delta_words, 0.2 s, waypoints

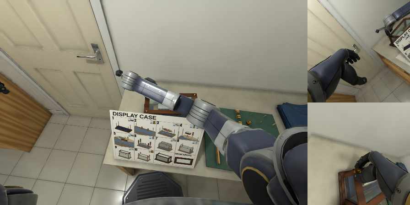R -37 606 470, 0 100 1, 59 0 81, 16, tips 15 30 125, 23 59 125, 6 62 126, -10 41 66, -21 40 59. L -457 317 211, 8 98 20, -36 21 -91, 66, tips 15 -6 125, 21 -87 125, 4 -87 125, -12 -88 122, -27 -89 109. Base. Head -9 56. Camera 1577, 0 83 55, 100 0 0

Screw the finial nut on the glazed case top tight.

R right 2 down 12 away 2 tipnear 1 cw 12 close 16t500507498i500500500m500498500r500500500l500499501 L right 1 away 3 tipaway 0t500500500i500500500m500500500r500500500l500499500 B500500500
